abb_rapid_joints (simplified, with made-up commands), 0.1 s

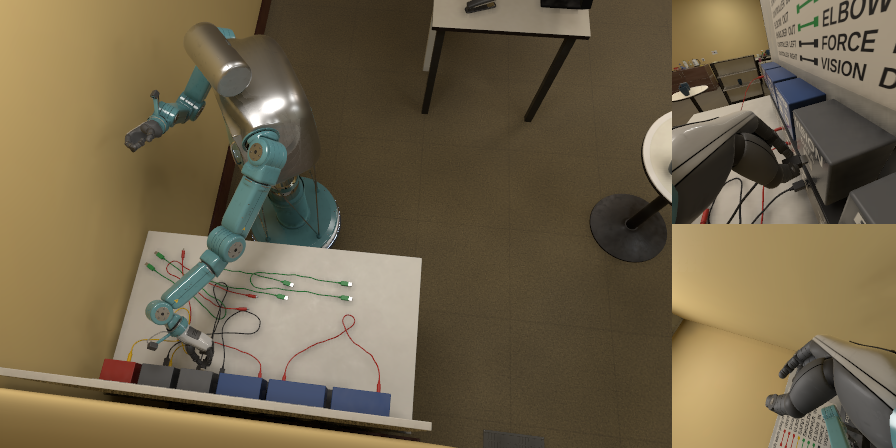R joints 38 2 -45 127 8 -29 136, 372 108 525, -14 81 58, 99 17 0, 17, tips 15 24 125, 15 70 125, 7 43 74. L joints 58 34 3 42 -32 -99 129, 467 692 174, 22 48 -85, 90 -45 -2, 4, tips 16 -33 124, 18 -58 126, 7 -46 62. Torso joints 381. Base. Camera 105 1068 1781, -11 -36 -92, -92 39 -4
T_ROB_R: MoveAbsJ [37.9,2.1,-44.7,127.4,7.7,-29.2,136.0], v10, fine, tool0;
T_ROB_R: g_MoveTo 17.0;
T_ROB_R: Set_thumb [14.6,24.4,124.5];
T_ROB_R: Set_index [15.4,69.6,125.3];
T_ROB_R: Set_middle [6.5,43.3,73.9];
T_ROB_L: MoveAbsJ [58.3,33.6,3.1,41.7,-32.1,-98.9,128.6], v10, fine, tool0;
T_ROB_L: g_MoveTo 3.6;
T_ROB_L: Set_thumb [15.9,-33.3,124.3];
T_ROB_L: Set_index [18.1,-58.3,126.3];
T_ROB_L: Set_middle [6.5,-45.6,62.4];
Set_torso [380.8];
Set_base [0.0,0.0,0.0];

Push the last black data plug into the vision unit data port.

T_ROB_R: g_MoveTo 17.1;
T_ROB_R: Set_thumb [14.8,24.4,124.6];
T_ROB_R: Set_index [15.4,69.3,125.3];
T_ROB_R: Set_middle [6.5,43.3,73.5];
T_ROB_L: MoveAbsJ [60.6,33.6,2.5,37.9,-32.6,-97.4,129.7], v200, fine, tool0;
T_ROB_L: g_MoveTo 0.0;
T_ROB_L: Set_thumb [18.4,-50.5,118.3];
T_ROB_L: Set_index [19.3,-39.9,119.1];
T_ROB_L: Set_middle [6.5,-45.6,62.5];
Set_base [0.0,0.1,0.0];
